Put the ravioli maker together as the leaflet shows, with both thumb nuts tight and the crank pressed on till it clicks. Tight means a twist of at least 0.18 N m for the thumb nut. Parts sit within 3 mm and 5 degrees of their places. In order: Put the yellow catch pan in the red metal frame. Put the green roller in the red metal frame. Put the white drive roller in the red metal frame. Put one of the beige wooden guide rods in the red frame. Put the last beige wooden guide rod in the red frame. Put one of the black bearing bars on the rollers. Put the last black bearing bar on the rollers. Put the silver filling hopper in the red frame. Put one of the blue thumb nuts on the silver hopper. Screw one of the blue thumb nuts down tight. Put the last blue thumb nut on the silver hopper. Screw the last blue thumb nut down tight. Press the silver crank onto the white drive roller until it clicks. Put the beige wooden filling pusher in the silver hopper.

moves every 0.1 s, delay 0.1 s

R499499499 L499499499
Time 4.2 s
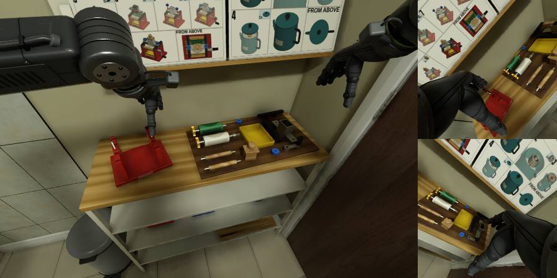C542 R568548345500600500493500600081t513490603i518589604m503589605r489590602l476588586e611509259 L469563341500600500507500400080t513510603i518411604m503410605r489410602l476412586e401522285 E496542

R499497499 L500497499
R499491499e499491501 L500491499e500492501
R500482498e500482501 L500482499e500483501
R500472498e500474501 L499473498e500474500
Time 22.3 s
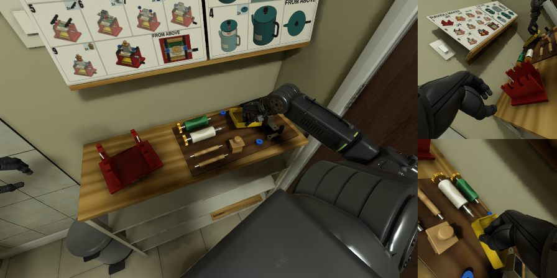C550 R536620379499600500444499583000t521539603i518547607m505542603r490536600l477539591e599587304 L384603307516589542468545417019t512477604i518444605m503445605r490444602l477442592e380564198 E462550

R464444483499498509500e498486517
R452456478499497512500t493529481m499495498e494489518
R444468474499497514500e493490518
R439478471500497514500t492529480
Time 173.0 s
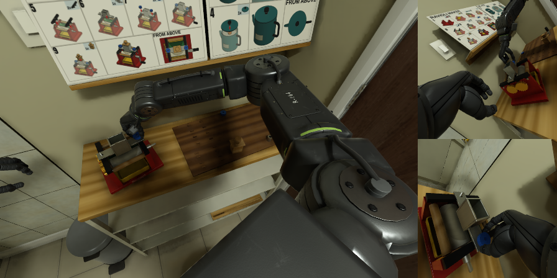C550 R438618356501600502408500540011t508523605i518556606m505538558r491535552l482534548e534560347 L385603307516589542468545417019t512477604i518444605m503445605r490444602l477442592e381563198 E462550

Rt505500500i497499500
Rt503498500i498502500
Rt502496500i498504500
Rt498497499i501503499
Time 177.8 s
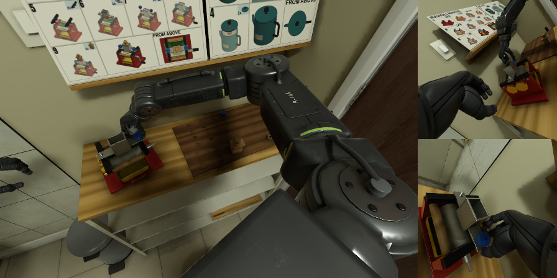C550 R438618356501600502408500540014t500522605i526558605m505538558r491535552l482534548e534560347 L385603307516589542468545417019t512477604i518444605m503445605r490444602l477442592e381563198 E462550

Rt508511499i495489498
Rt509510499i494490498
Rt509506500i495493498
R501500499t509506500
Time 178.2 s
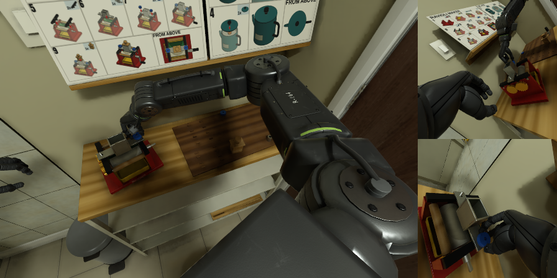C550 R438618356501600502408500540003t500528604i526551605m505538558r491535552l482534548e534560347 L385603307516589542468545417019t512477604i518444605m503445605r490444602l477442592e381563198 E462550

Rt510506499i494494497
Rt511506498i493494497
Rt512507498i493494497
Rt512508497i493492497
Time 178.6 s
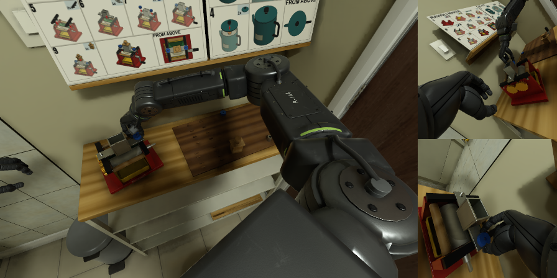C550 R438618356501600502408500540008t504525604i522554605m505538558r491535552l482534548e534560347 L385603307516589542468545417019t512477604i518444605m503445605r490444602l477442592e381563198 E462550

Rt511509497i494491497
Rt510510497i495490497
hold
Rt504498500i498502500
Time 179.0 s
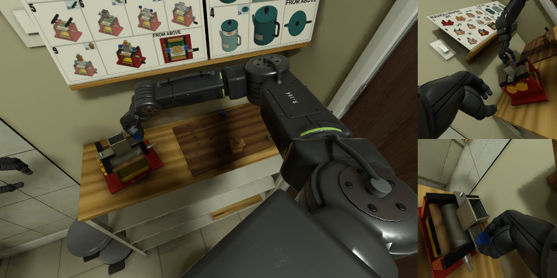C550 R438618356501600502408500540012t511523604i514557605m505538558r491535552l482534548e534560347 L385603307516589542468545417019t512477604i518444605m503445605r490444602l477442592e381563198 E462550

Rt502495500i499504500
Rt500496500i501504500
Rt493498500i507501500
Rt487502500i513497500
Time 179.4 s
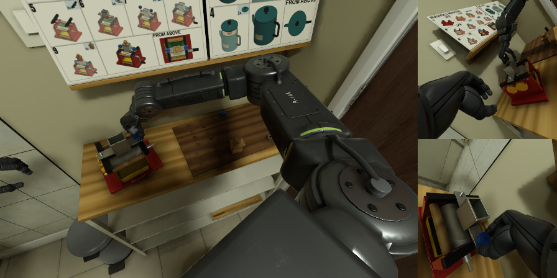C550 R438618356501600502408500540017t515519604i512561605m505538558r491535552l482534548e534560347 L385603307516589543468545417019t512477604i518444605m503445605r490444602l477442592e381563198 E462550

Rt485506500i515494500
Rt489508500i510493500
Rt497509499i502492499
Rt505511499i496490498
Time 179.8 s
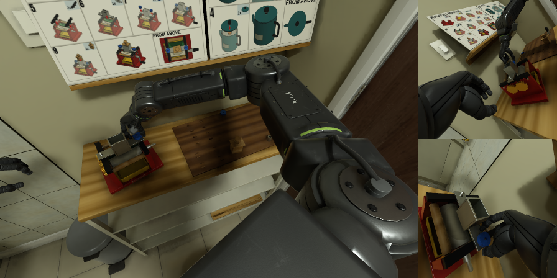C550 R438618356501600502408500540011t499523605i528556605m505538558r491535552l482534548e534560347 L385603307516589542468545417019t512477604i518444605m503445605r490444602l477442592e381563198 E462550

Rt508511499i493489498
Rt510507500i495493499
Ri495493498
Rt510506499i494493497
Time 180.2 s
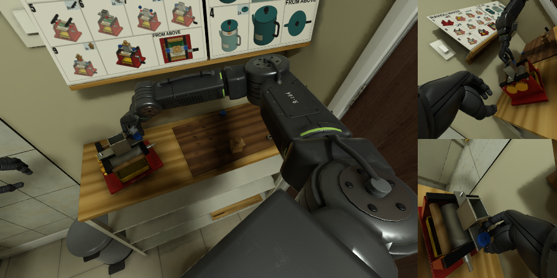C550 R438618356501600502408500540004t500527605i526551606m505538558r491535552l482534548e534560347 L385603307516589543468545417019t512477604i518444605m503445605r490444602l477442592e381563198 E462550

Rt511507498i494494497
Rt512507498i493493497
Rt512508497i493493497
Rt511509497i493491497
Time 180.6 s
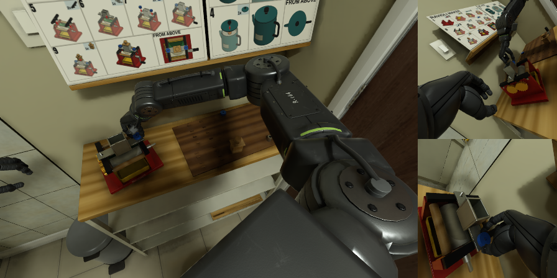C550 R438618356501600502408500540010t506524605i520555606m505538558r491535552l482534548e534560347 L385603307516589542468545417019t512477604i518444605m503445605r490444602l477442592e381563198 E462550

Rt510510497i495490497
hold
Rt503499500i498501500
Rt502496500i499504500
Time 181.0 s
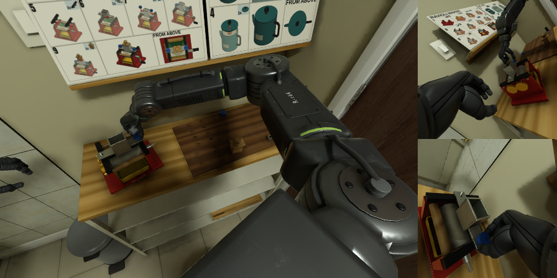C550 R438618356501600502408500540012t513523605i513557606m505538558r491535552l482534548e534560347 L385603307516589542468545417019t512477604i518444605m503445605r490444602l477442592e381563198 E462550

Rt501496500
Rt496497500i504502500
Rt489500500i510499500
Rt484505500i514495500
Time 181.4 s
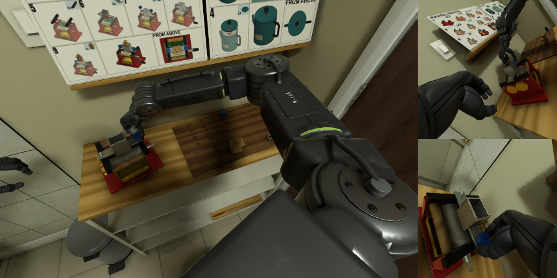C550 R438618356501600502408500540018t514519605i513561606m505538558r491535552l482534548e534560347 L385603307516589543468545417019t512477604i518444605m503445605r490444602l477442592e381563198 E462550

Rt486507500i512493500
Rt494509499i506492499
Rt503510499i498491498
Rt508511499i494489498
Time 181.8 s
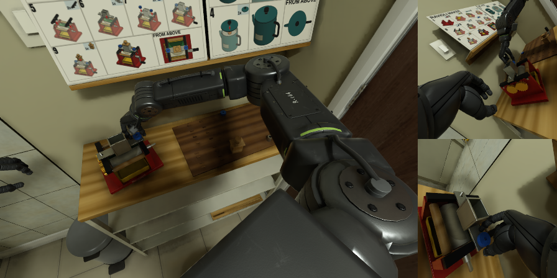C550 R438618356501600502408500540009t497525605i528554606m505538558r491535552l482534548e534560347 L385603307516589542468545417019t512477604i518444605m503445605r490444602l477442592e381563198 E462550

Rt510507500i494492498
hold
Rt510506499i495493497
Rt510506498i494493497
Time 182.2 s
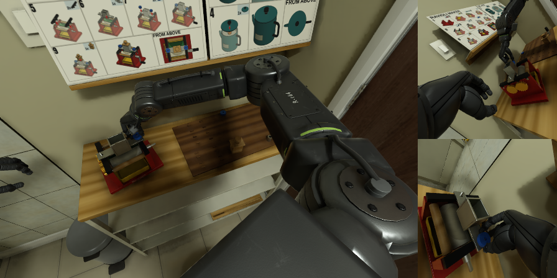C550 R438618356501600502408500540005t501528605i526552606m505538558r491535552l482534548e534560347 L385603307516589542468545417019t512477604i518444605m503445605r490444602l477442592e381563198 E462550

Rt511507498i493493497
Rt512507498i493493497
Rt512508497i493492497
Rt511510497i494491497
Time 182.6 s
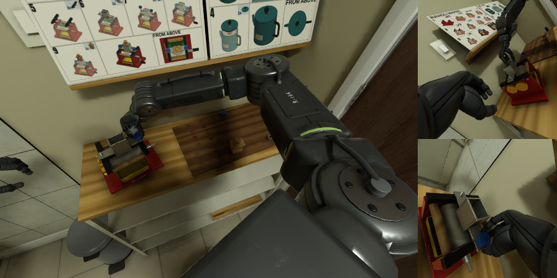C550 R438618356501600502408500540010t506524605i520556606m505538558r491535552l482534548e534560347 L385603307516589542468545417019t512477604i518444605m503445605r490444602l477442592e381563198 E462550

Rt509511497i495489497
Rt505500500i497499500
Rt503498500i498502500
Rt501496500i499503500
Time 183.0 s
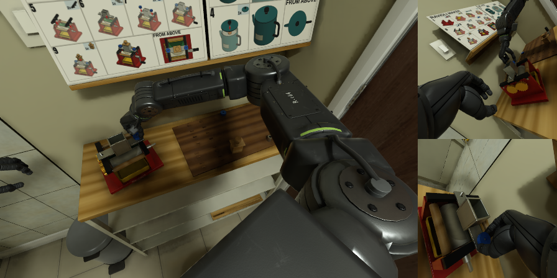C550 R438618356501600502408500540014t514522605i513559606m505538558r491535552l482534548e534560347 L385603307516589543468545417019t512477604i518444605m503445605r490444602l477442592e381563198 E462550

Rt498496499i502502499
Rt492498500i508500500
Rt486503500i514497500
Rt485507500i514494500
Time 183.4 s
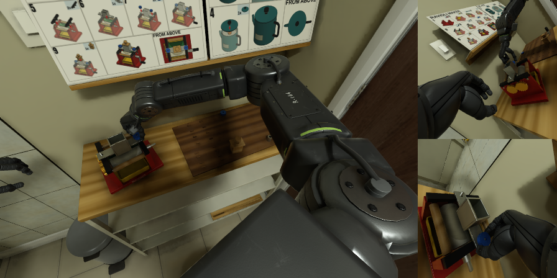C550 R438618356501600502408500540018t510518604i517561606m505538558r491535552l482534548e534560347 L385603307516589542468545417019t512477604i518444605m503445605r490444602l477442592e381563198 E462550

Rt491508500i509493500
Rt500509500i501491499
Rt506511499i495489498
Rt508511499i493489497
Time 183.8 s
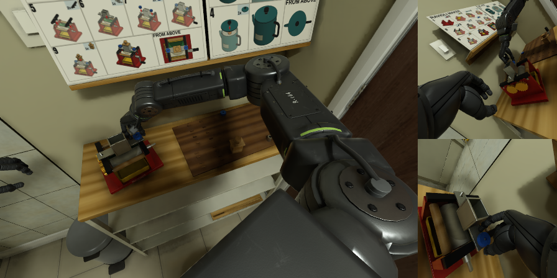C550 R438618356501600502408500540007t499526605i529553606m505538558r491535552l482534548e534560347 L385603307516589542468545417019t512477604i518444605m503445605r490444602l477442592e381563198 E462550

Rt509507499i495493498
Rt509506499i494494498
Rt510506499
Rt511507498i494494497
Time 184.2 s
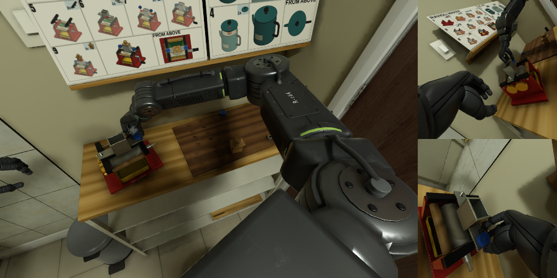C550 R438618356501600502408500540005t501527605i525551605m505538558r491535552l482534548e534560347 L385603307516589542468545417019t512477604i518444605m503445605r490444602l477442592e381563198 E462550

Rt511508498i493493497
Rt511508497i493493497
Rt511509497i494491497
Ri495490497
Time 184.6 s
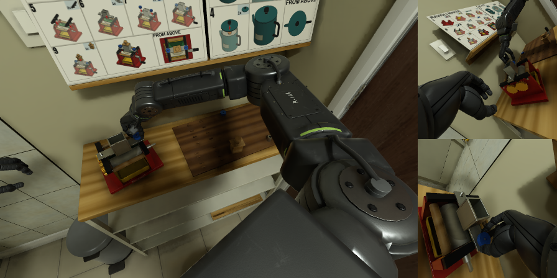C550 R438618356501600502408500540011t507524605i519556606m505538558r491535552l482534548e534560347 L385603307516589542468545417019t512477604i518444605m503445605r490444602l477442592e381563198 E462550

Rt507511497
Rt503499500i497501500
Rt502496500i499504500
Rt500495500i500504500
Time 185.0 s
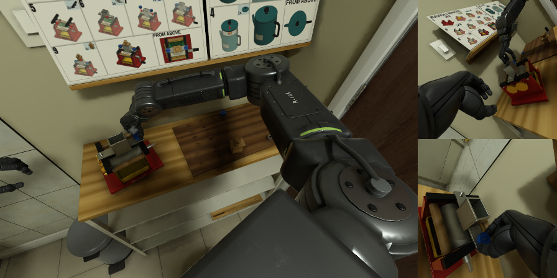C550 R438618356501600502408500540014t514522605i512558606m505538558r491535552l482534548e534560347 L385603307516589542468545417019t512477604i518444605m503445605r490444602l477442592e381563198 E462550

Rt494497500i505502500
Rt488501500i512498500
Rt485506500i515494500
Rt488508499i511493499
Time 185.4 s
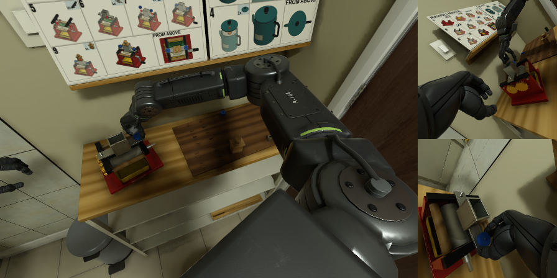C550 R438618356501600502408500540017t506519605i521560606m505538558r491535552l482534548e534560347 L385603307516589542468545417019t512477604i518444605m503445605r490444602l477442592e381563198 E462550

Rt496509499i504492499
Rt504510499i497491498
Rt508511499i494489498
Rt509507500i494492498
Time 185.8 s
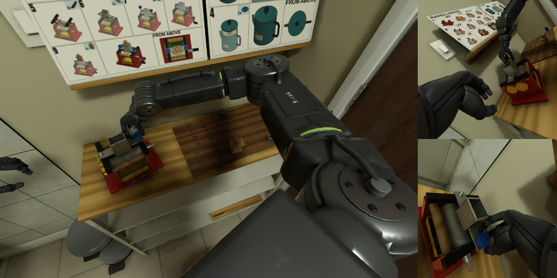C550 R438618356501600502408500540005t499527604i527551605m505538558r491535552l482534548e534560347 L385603307516589542468545417019t512477604i518444605m503445605r490444602l477442592e381563198 E462550

Rt509506500
Rt509506499i494494497
Rt510507498i494494497
Rt511507498i493494497
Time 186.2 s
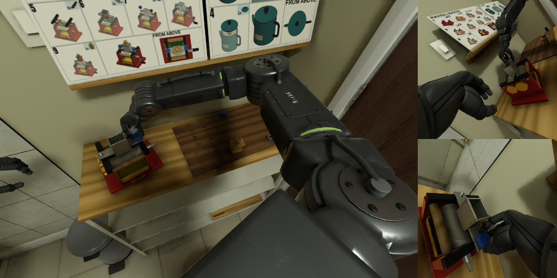C550 R438618356501600502408500540006t502526605i525552605m505538558r491535552l482534548e534560347 L385603307516589543468545417019t512477604i518444605m503445605r490444602l477442592e381563198 E462550

Rt511508497i493493497
Rt511509497i494492497
Rt510510497i495490497
Rt508511497i496490497
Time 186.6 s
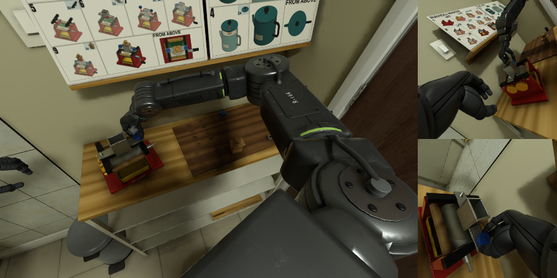C550 R438618356501600502408500540012t509523604i518556605m505538558r491535552l482534548e534560347 L385603307516589542468545417019t512477604i518444605m503445605r490444602l477442592e381563198 E462550

Rt503500500i496500500
Rt502497500i498503500
Rt501496500i499504500
Rt497497500i503503500
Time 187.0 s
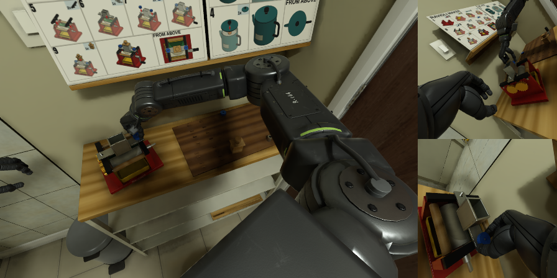C550 R438618356501600502408500540015t514521605i512559606m505538558r491535552l482534548e534560347 L385603307516589542468545417019t512477604i518444605m503445605r490444602l477442592e381563198 E462550

Rt490500500i509500500
Rt485504500i514496500
Rt485507500i513493500
Rt492508499i507492499
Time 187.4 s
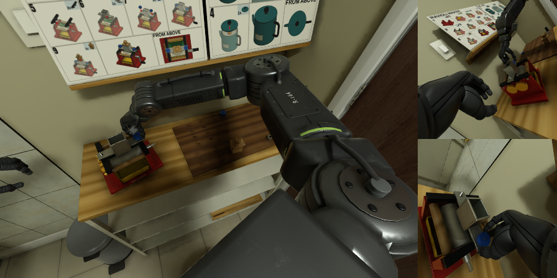C550 R438618356501600502408500540017t506520605i521560606m505538558r491535552l482534548e534560347 L385603307516589542468545417019t512477604i518444605m503445605r490444602l477442592e381563198 E462550

Rt501510499i500491499
Rt508511499i495489498
Rt509510499i494490498
Rt509506500i494493498
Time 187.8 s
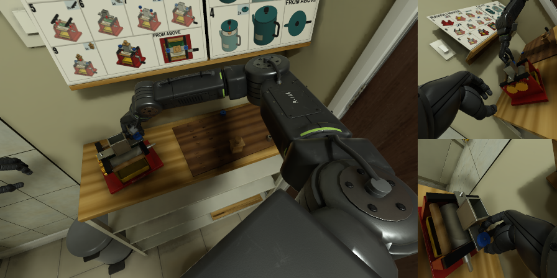C550 R438618356501600502408500540003t499528604i527551605m505538558r491535552l482534548e534560347 L385603307516589542468545417019t512477604i518444605m503445605r490444602l477442592e381563198 E462550

Rt509506499
Rt510506499i494494497
Rt511506498i494493497
Rt512507498i493493497
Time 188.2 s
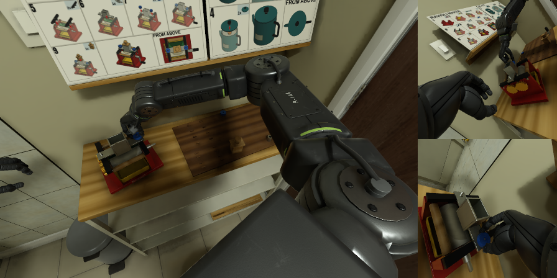C550 R438618356501600502408500540007t502526605i523553606m505538558r491535552l482534548e534560347 L385603307516589542468545417019t512477604i518444605m503445605r490444602l477442592e381563198 E462550

Rt512508497i493492497
Rt511509497i494491497
Rt509510497i495490497
Rt508511497
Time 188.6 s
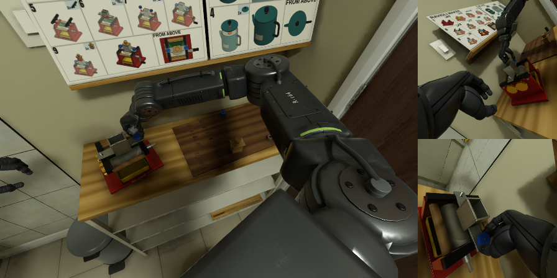C550 R438618356501600502408500540012t510523604i516557606m505538558r491535552l482534548e534560347 L385603307516589542468545417019t512477604i518444605m503445605r490444602l477442592e381563198 E462550

Rt504498500i498502500
Rt502495500i499504500
Rt499496500i501504500
Rt493498500i507501500
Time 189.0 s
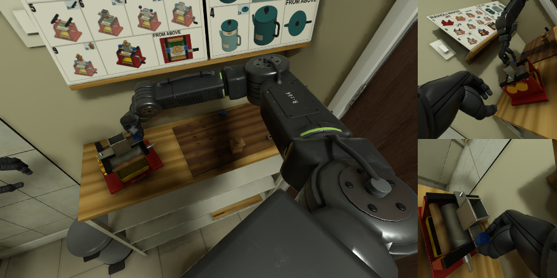C550 R438618356501600502408500540015t515521604i512560606m505538558r491535552l482534548e534560347 L385603307516589542468545417019t512477604i518444605m503445605r490444602l477442592e381563198 E462550

Rt487502500i513497500
Rt485506500i515493500
Rt489508500i510492500
Rt497509500i502492499
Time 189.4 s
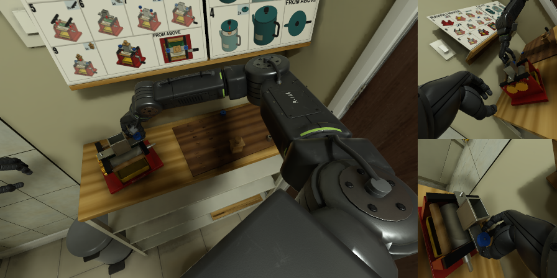C550 R438618356501600502408500540015t503521605i525558606m505538558r491535552l482534548e534560347 L385603307516589542468545417019t512477604i518444605m503445605r490444602l477442592e381563198 E462550

Rt505511499i495490498
Rt508511498i493489497
Rt510507499i495493498
Ri495493498
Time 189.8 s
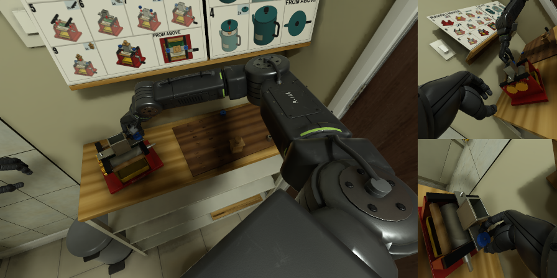C550 R438618356501600502408500540003t499528604i526551605m505538558r491535552l482534548e534560347 L385603307516589542468545417019t512477604i518444605m503445605r490444602l477442592e381563198 E462550

Rt510506499i494494497
Rt511507498i494494497
Rt511507498i493493497
Rt511508497i493492497
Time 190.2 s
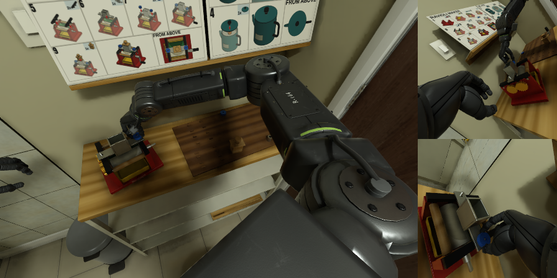C550 R438618356501600502408500540008t504525604i522554605m505538558r491535552l482534548e534560347 L385603307516589542468545417019t512477604i518444605m503445605r490444602l477442592e381563198 E462550

Rt511509497i494491497
Rt510510497i495490497
hold
Rt503499500i497501500
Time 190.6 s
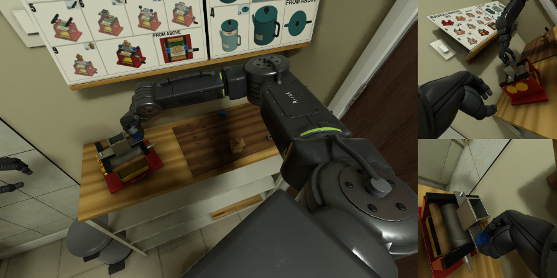C550 R438618356501600502408500540012t513523604i514557606m505538558r491535552l482534548e534560347 L385603307516589542468545417019t512477604i518444605m503445605r490444602l477442592e381563197 E462550

Rt502496500i499504500
Rt501495500i499504500
Rt496497500i504502500
R501500500t489500500i510499500
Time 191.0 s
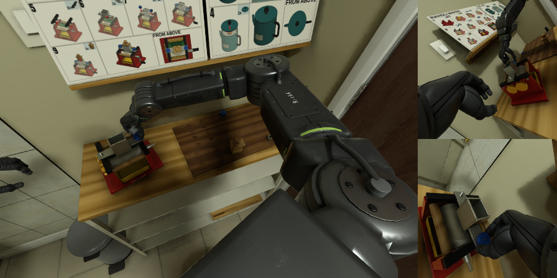C550 R438618356501600502408500540017t515520605i512560606m505538558r491535552l482534548e534560347 L385603307516589543468545417019t512477604i518444605m503445605r490444602l477442592e381563198 E462550

Rt485505500i515495500
Rt486508500i513493500
Rt494509499i506492499
Rt503510499i498491498
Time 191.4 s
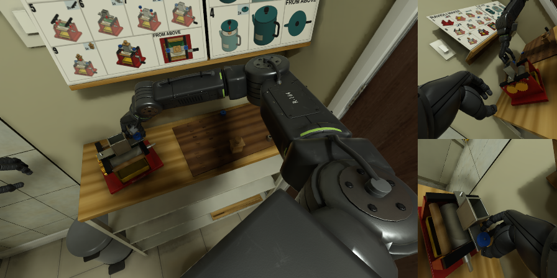C550 R438618356501600502408500540013t500522605i527557606m505538558r491535552l482534548e534560347 L385603307516589542468545417019t512477604i518444605m503445605r490444602l477442592e381563198 E462550

Rt508511499i493489498
Rt510507500i494492498
hold
Rt509506499i495493497
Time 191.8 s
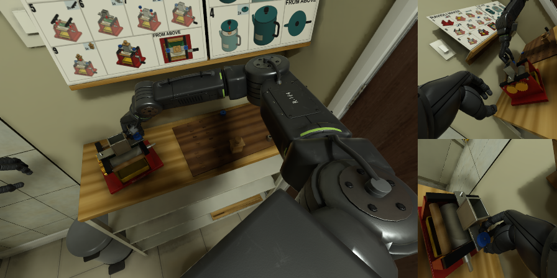C550 R438618356501600502408500540004t500528605i526552606m505538558r491535552l482534548e534560347 L385603307516589543468545417019t512477604i518444605m503445605r490444602l477442592e381563198 E462550

Rt509506498i494493497
Rt510506498i494493497
Rt511507498i494493497
Rt511508498i494492497
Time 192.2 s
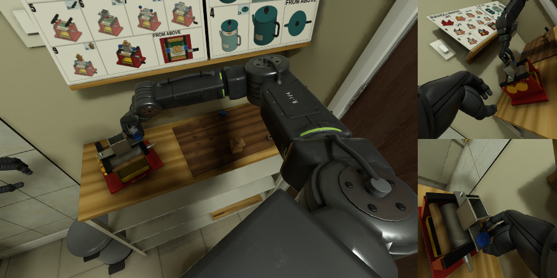C550 R438618356501600502408500540007t503526604i523554605m505538558r491535552l482534548e534560347 L385603307516589542468545417019t512477604i518444605m503445605r490444602l477442592e381563198 E462550

Ri494492497
Rt509509497
Rt504499500i497500500
Rt503497500i499502500
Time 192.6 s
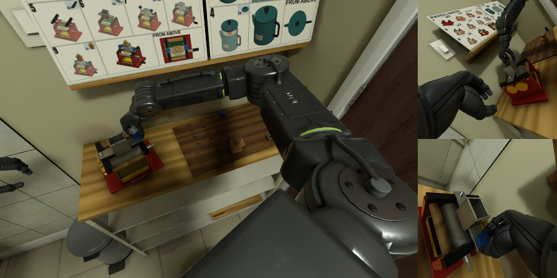C550 R438618356501600502408500540012t508523604i517557605m505538558r491535552l482534548e534560347 L385603307516589542468545417019t512477604i518444605m503445605r490444602l477442592e381563198 E462550

Rt502496500i500504500
Rt499497500i503503500
Rt494500500i507500500
Rt489504500i510496500
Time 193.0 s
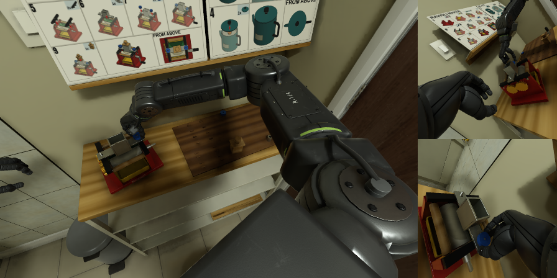C550 R438618356501600502408500540017t510519604i517561606m505538558r491535552l482534548e534560347 L385603307516589543468545417019t512477604i518444605m503445605r490444602l477442592e381563198 E462550

Rt488507500i510494500
Rt493507500i506493500
Rt501508500i500492499
Rt507510499i494490498
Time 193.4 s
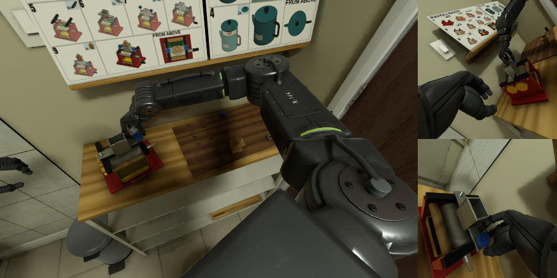C550 R438618356501600502408500540008t497525605i529554606m505538558r491535552l482534548e534560347 L385603307516589542468545417019t512477604i518444605m503445605r490444602l477442592e381563198 E462550

Rt509510499i493490497
Rt509507500i495492498
Ri496493498
hold
Rt508506499i495493497
